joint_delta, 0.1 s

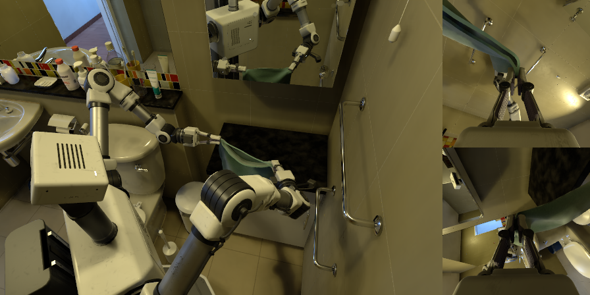R joints 137 -11 99 107 -64 137, 643 15 1073, 36 88 -31, -23 -24 -95, 5. L joints 154 51 137 -68 45 110, 521 235 1091, 74 -67 -2, 37 37 85, 4. Torso joints 605. Camera 210 -459 1866, 29 61 -73, 86 -50 -8

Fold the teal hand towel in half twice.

R483507522506498469499 L434482514505572460497
